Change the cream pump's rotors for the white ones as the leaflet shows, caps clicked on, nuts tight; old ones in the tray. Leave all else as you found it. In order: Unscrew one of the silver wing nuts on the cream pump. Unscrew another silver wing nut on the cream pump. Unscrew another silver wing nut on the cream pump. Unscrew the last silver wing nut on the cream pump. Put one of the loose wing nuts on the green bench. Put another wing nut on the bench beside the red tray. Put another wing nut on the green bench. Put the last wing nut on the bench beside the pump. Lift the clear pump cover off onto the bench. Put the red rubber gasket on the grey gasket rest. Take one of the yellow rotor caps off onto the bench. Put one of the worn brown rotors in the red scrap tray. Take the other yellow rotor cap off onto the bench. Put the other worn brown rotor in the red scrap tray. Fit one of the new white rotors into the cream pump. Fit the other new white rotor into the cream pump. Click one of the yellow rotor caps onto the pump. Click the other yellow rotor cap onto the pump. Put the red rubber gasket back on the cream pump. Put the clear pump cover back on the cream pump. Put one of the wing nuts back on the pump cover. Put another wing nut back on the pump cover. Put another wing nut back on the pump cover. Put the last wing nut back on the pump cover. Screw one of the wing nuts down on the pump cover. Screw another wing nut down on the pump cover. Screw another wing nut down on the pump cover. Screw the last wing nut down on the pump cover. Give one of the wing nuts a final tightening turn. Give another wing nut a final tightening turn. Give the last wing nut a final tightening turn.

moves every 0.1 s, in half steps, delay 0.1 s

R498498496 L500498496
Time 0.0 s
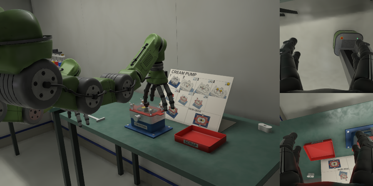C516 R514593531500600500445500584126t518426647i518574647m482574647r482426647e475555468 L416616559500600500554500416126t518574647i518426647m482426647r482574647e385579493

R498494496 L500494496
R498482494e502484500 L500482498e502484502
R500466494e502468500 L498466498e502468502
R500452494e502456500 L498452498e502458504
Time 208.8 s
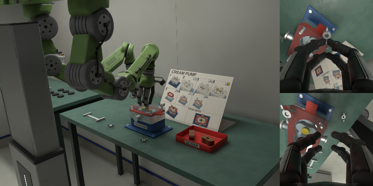C516 R496608570484599507466501406022t518481647i518519647m482519647r482481647e467566502 L495605615517598497521500598000t518507646i518493647m482495646r482506645e423571579

R459580444498484502500 L556498491
R466590456498486500500 L528516494
R472592463498490500500 L510514497
R476586469500492500500
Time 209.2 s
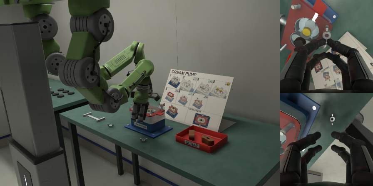C516 R489627559483599504476499403022t518481647i518519647m482519647r482481647e460574491 L504606614517598496521500598000t518507646i518493647m482495646r482506645e429570580

R481568475500494500500
R485546483502496500500
R493524490
R498508496500500500500 L498500500
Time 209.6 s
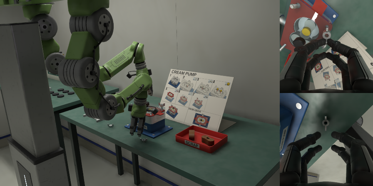C516 R486637556483598503480500402022t518481647i518519647m482519647r482481647e458577487 L504606614518598497521500598000t518507646i518493647m482495646r482506645e429570580

hold
hold
R498508502500504500500 L498504498
R498520506500508500500 L498510498
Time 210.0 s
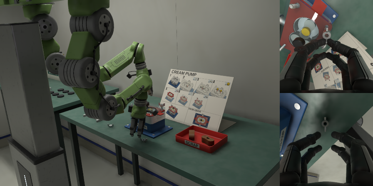C516 R486638556483598503479500402022t518481647i518519647m482519647r482481647e458577487 L504606614518598497521500598000t518507646i518493647m482495646r482506645e428570580

R498524504 L498512498
R498522502t500503500i500497500m500497500r500504500 L498510498
R498518500t500505500i500495500m500494500r500506500 L498512498
R498514498t500505500 L498512498500502500500
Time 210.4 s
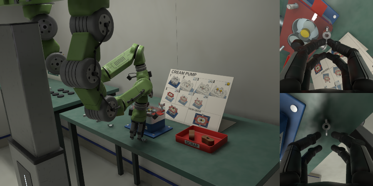C516 R486643557483598503476499403019t518482647i518518647m482518647r482482647e458579487 L504609614518598496521500598000t518507646i518493647m482495646r482506645e428571580

Rt500505500i500495500m500494500r500506500 L498508496500514500500
Rt500505500i500495500m500494500r500506500 L498504494500526500500
Rt500505500i500495500m500494500r500506500 L496502492500532500500
Rt500505500i500495500m500494500r500506500 L495500490500532500500
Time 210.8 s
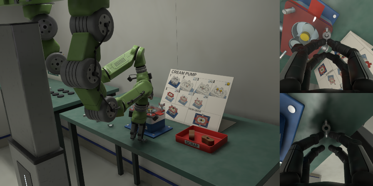C516 R486644557483598504476499403005t518490647i518511647m482510647r482490647e458579487 L504611613517598494536500593000t518507646i518493647m482495646r482506645e428571580

Rt500505500i500495500m500494500r500506500 L493500488500532500500
Rt500505500i500497500 L491502490500530500500t500489495i500517492m500515493r500485493
Rt500505497i500492496m500492496r500508496 L494502494500520500500t500496499i500506498m500505498r500495498
Rt500510494i500483491m500484491r500516491 Lt500501500i500499500m500499500r500501500
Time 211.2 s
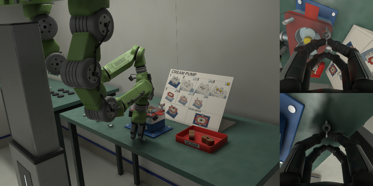C516 R486644557483598504476500403001t518493648i518510648m482507648r482493648e458579487 L503611611515598491553500585000t518507647i518493646m482495646r482506646e428571580

Rt500514492i500477487m500479487r500521487 Li500498500m500499500r500501500
Ri500479489 Lt500501500i500498500m500498500r500502500
Rr500521489 Lt500502500i500498500m500498500
Rt500514493m500480489r500521489 Lt500505500i500494500m500494500r500505500
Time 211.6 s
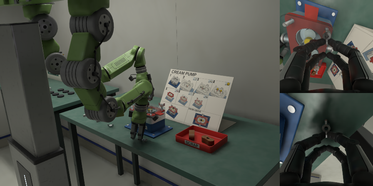C516 R486644557483598504476500403000t518493646i518508646m482505646r482495646e458579487 L503612611515598490555500584003t519510647i518491647m482493646r482508646e428570580

L498498498t500510499i500491500m500490500r500509500
Lt500507499
hold
hold
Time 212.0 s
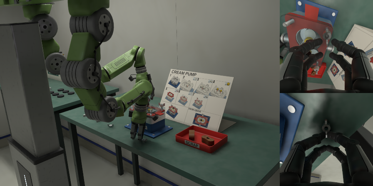C516 R486644557483598504476500403000t518493646i518508646m482505646r482495646e458579487 L503612611515598490554500584020t519518646i518482647m482483646r482516646e428570580

R500494500
R500488500 Lr500501501
R498480498
R498474498 L498496498
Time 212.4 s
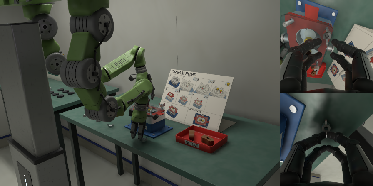C516 R486642557483598504476500403000t518493646i518508646m482505646r482495646e458579487 L503612611515598490554500584021t519518646i518482647m482483646r482518647e428570580

R498472498 L498490498
R498476498 L498486498
R498486500 L498490498
hold
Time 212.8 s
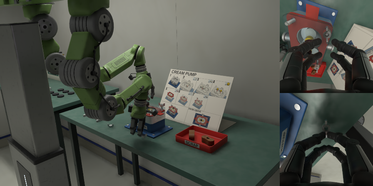C516 R486638557483598504476500403000t518493646i518508646m482505646r482495646e458578487 L503610611515598490554500584021t519518646i518482647m482483646r482518647e428570580

hold
hold
hold
R504478506 L498482498
R509454516 L496466498i500499500m500498501r500501500
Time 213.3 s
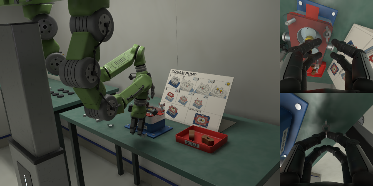C516 R486637557483598504476499403000t518493646i518508646m482505646r482495646e458577488 L503610611515598490554500584021t519518646i518482647m482483646r482518647e428569581

R513430525 L480468495500496500500
R518414533500498498500 L460478494500490500500m500499500
R520406541 L431486492500484500500
R523406547500498500500 L411492489500482500500
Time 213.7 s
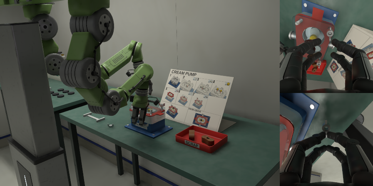C516 R489624562483599504477500403000t518493646i518508646m482505646r482495646e461574493 L499604610516598491551500586021t519518646i518481647m482481647r482519647e426569579

R527416553500496500500 L399508486500480502500
R531434554 L399526486498478502500
R524470541498498500500e527470547 L407548489498478502500
R515500523500498500500e513488523 L417566491500480502500e461522478
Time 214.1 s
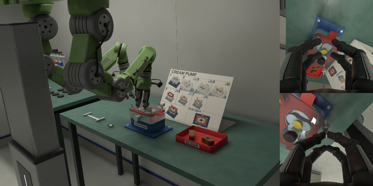C516 R495607573483599504479500402000t518494646i518507646m482505646r482495646e469565506 L479605608517598494538499592022t519518646i518481647m482481647r482519647e409575572

R506510508 L431580490500484502500
L441590487500488500500
L449590489500490500500
L458584492500490500500
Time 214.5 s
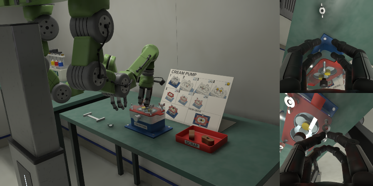C516 R497607576483599503479500402000t518493646i518508646m482505646r482495646e471563509 L464622606517598495527500596022t519518646i518481647m482481646r482519647e395582563

L468564496502492500500
L476544497502494500500
L488522499
hold
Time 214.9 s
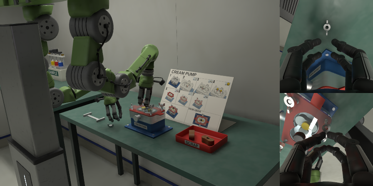C516 R497607576483599503479500402000t518493646i518508646m482505646r482495646e471563509 L457636606517598496521500598022t519518646i518481647m482481646r482519647e388585557

hold
L498498498
L498500498
R496502498 L496510500
R496508498 L496520500
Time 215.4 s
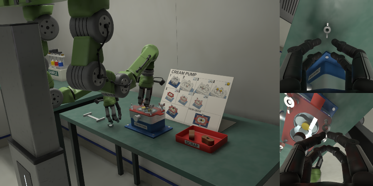C516 R497607576483599504479500402000t518493646i518508646m482505646r482495646e471563509 L456637605517598497521500598022t519518646i518481647m482481646r482519647e387585557

R496510500 L498524500
R498512500 L500522498t500499501i500503500m500503500r500496500
R500512498 L498518498t500496501i500506500m500505500r500494500
R500510498500502500500 L498512498500500500500
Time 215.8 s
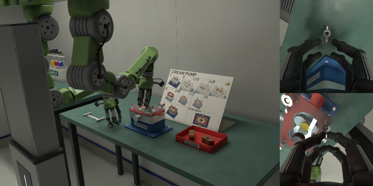C516 R497609576483599503479500402000t518493646i518508646m482505646r482495646e470565509 L456642606517598496521500598021t519518646i518481647m482482646r482518647e387586557

R498508500500514500500 Lt500494500i500506500m500505500r500494500
R500506504500526500500 L500500500t500494500i500506500m500505500r500494500
R500504506500532500500 Lt500494500i500506500m500505500r500494500
R502502508500532500500 Lt500494500i500506500m500505500r500494500
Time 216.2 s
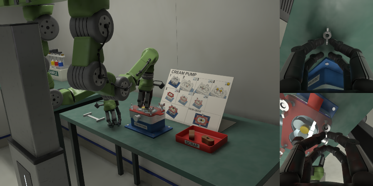C516 R497612577484599505467499406000t518493646i518508646m482505646r482495646e470567508 L456644606517598496521500598006t519511647i518489647m482488647r482510647e387586557

R502498508502532500500 Lt500494500i500506500m500505500r500494500
R502500506502530500500t500511495i500484493m500484492r500516492 Lt500499499i500501499m500505500r500496499
R502500504500520500500t500504499i500494498m500495498r500506498 Lt500495498i500507497m500504498r500494497
Rt500499500i500501500m500501500r500499500 Lt500490495i500515492m500512494r500487493
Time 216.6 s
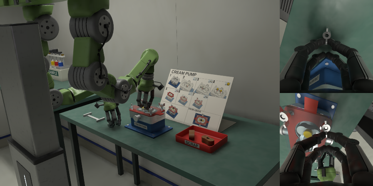C516 R498612579485599509448500414000t518493646i518508646m482505646r482495646e470569508 L456644606517598496521500598001t519508648i518491648m482492647r482506648e387586557

Rt500499500m500501500r500499500 Lt500484492i500522488m500519489r500480488
Rt500498499i500501499m500501499r500498499 Li500523488m500520489r500479488
R498500498t500497499i500501499m500502499r500498499 Lt500485492i500523488
Rt500494500i500505500m500506500r500493500
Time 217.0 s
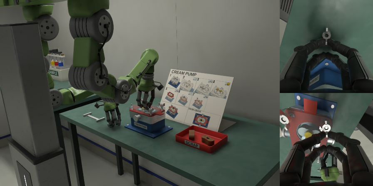C516 R498612579486599509445500416003t518492646i518510647m482507646r482493647e470569508 L456644606517598496521500598000t519507647i518492647m482494646r482504646e387586557

Rt500491500i500510500m500510500r500490500
Rt500493501i500508501m500509501
Ri500504500
L498498498
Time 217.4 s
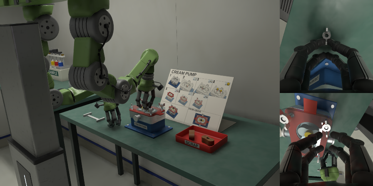C516 R498612579486599509446500416019t518483646i518518646m482515646r482484646e470569508 L456644606517598496521500598000t519507646i518492647m482494646r482504646e387586557

Ri500499500 L498494498
L498488498
L500480498
L500474498
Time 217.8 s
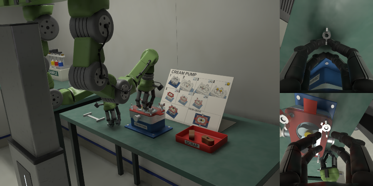C516 R498612579486599509446500416020t518482647i518518647m482518647r482482646e470569508 L455643606517598496521500598000t519507646i518492647m482494646r482504646e387586556

R500492498 L498474498
R500484498 L498476498
L500486498
R498494498
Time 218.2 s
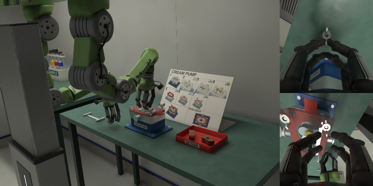C516 R498610579486599509446500416020t518482647i518518647m482518647r482482646e470569508 L456637606517598497520500598000t519507646i518492647m482494646r482504646e387585557

hold
hold
R500484498 L508478498
R500470498t500498500i500503500m500503500r500497500 L518456495
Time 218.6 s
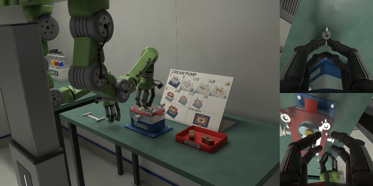C516 R498610579485599509446500416020t518482647i518518647m482518647r482482646e470568508 L456637606517598496520500598000t519507646i518492647m482494646r482504646e387585557

R506464496500502498500t500492500i500508500m500508500r500492500 L530434492
R518468493498506496500t500487500i500513500m500513500r500486500 L538418492
R545478485494514492500t500483500i500517500m500517500r500483501 L546408491
R569488478491522488500t500482500i500518500m500518500r500482500 L551408489
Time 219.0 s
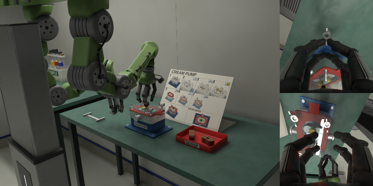C516 R501603578488599508443500418039t518472647i518527647m482527647r482473646e471565509 L463622605517598497520500598000t519507646i518492647m482494646r482504646e392583561

R577496474489524487500t500482500i500519500m500519500r500481500 L565418486
R575500474489522487500t500482500i500519500m500519500r500481500 L579432484
R559502479491518490500t500483500i500519500m500519500r500481500 L585452481
R539502486494512492500t500485500i500519500m500519500r500481500 L581472482
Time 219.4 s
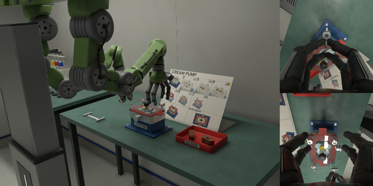C516 R517602573497600502430500429084t518449647i518549647m482549647r482450647e475562511 L478606602517599497520500598000t519507646i518492647m482494646r482504646e404578568

R520500493496506494500t500482499i500518499m500518499r500482499 L555496487
Rt500485499i500516499m500516499r500484499 L528514490
L506514496
Rt500497501 L498504498
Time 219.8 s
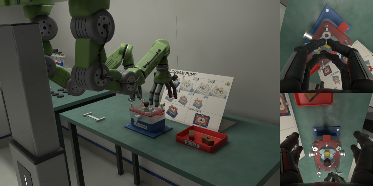C516 R522603572500600500427500432126t518428646i518572646m482572647r482428646e477562512 L489606599516599496521500598000t519507646i518492647m482494646r482504646e414576571

Rt500498500
Rt500499500
hold
R500500498
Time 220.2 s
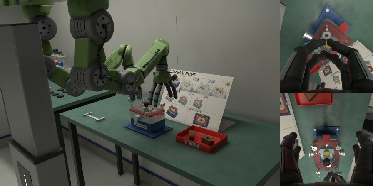C516 R521603572500600500427500432126t518426647i518574646m482574646r482425646e477562512 L488606599517598496520500598000t519507646i518492647m482494646r482504646e414576571

hold
R498500498
hold
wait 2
L500504500
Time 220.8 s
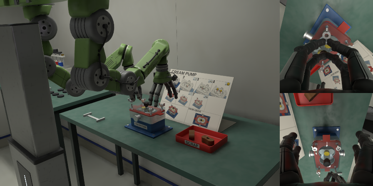C516 R522603572500600500427500432126t518426647i518574646m482574646r482426646e477562512 L488606599517598496521500598000t519507646i518492647m482494646r482504646e414576571

L500510500
L498512500
L496512498
L498512498
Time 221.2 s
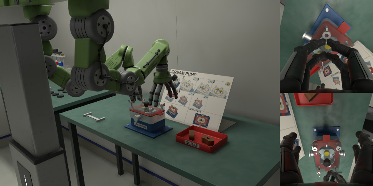C516 R522603572500600500427500432126t518426647i518574646m482574646r482426646e477562512 L489608600517598496521500598000t519507646i518492647m482494646r482504646e414577571

L498510498500504500500
L498510494500514500500
L496508492500526500500
L495504490500532500500
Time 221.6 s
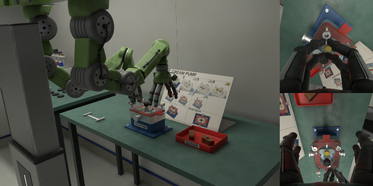C516 R522603572500600500427500432126t518426647i518574646m482574646r482426646e477562512 L488611599517598495527500596000t519507646i518492647m482494646r482504646e413578570

L495500490500532500500
L493500490500532500500
R498498498 L493500490500530500500t500488495i500517492m500515493r500485492
L496500494500520500500t500496499i500506498m500505498r500495498
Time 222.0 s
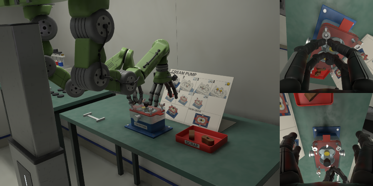C516 R522603572500600500427500432126t518426647i518574646m482574646r482426646e477562512 L488611597515598492547500588000t519507647i518493647m482494646r482504646e413577571

Lt500501500i500499500m500499500r500501500
Li500499500m500499500r500501500
L498502498t500502500i500498500m500498500r500501500
Li500498500m500498500r500502500
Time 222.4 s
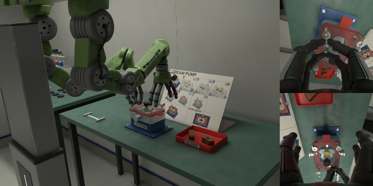C516 R522603572500600500427500432126t518426647i518574646m482574646r482426646e477562512 L488611597514599490555500584002t519509647i518491647m482492646r482506646e413577571

Lt500505500i500495500m500495500r500507500
Lt500509499i500492500m500491500r500511500
hold
hold
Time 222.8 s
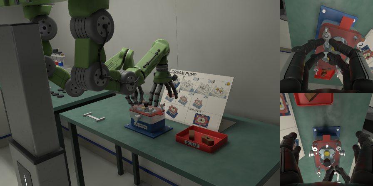C516 R522603572500600500427500432126t518426647i518574646m482574646r482426646e477562512 L488612597514599490555500584011t519514647i518487647m482487646r482512646e413577571

Lt500501500
hold
Lr500501500
L498490500
L498482498
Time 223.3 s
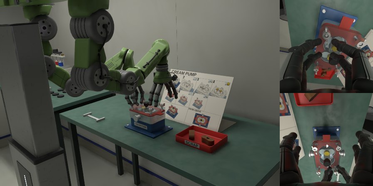C516 R522603572500600500427500432126t518426647i518574646m482574646r482426646e477562512 L488612597514599490555500584020t519518646i518482647m482482646r482518646e413577571

L498472498
L498466500t500503500i500497499m500497500r500503500
L496464506500502502500t500508500i500491499m500491500r500509500e508472506
L493468516502506504500t500513500i500486500m500486500r500514500e506464508
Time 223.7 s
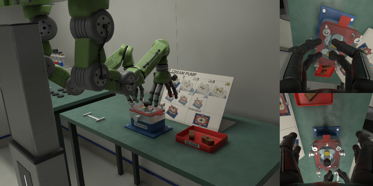C516 R522603572500600500427500432126t518426647i518574646m482574646r482426646e477562512 L487606597515598491555500584021t519519646i518482647m482482646r482519647e414575571

L484480541506514508500t500516500i500483500m500483500r500517500e507456512
L475492561509522512500t500518500i500482500m500482500r500518500e509454518
L472496568511524513500t500518500i500481500m500482500r500518500
L474498566513522513500t500518500i500481500m500481500r500519500
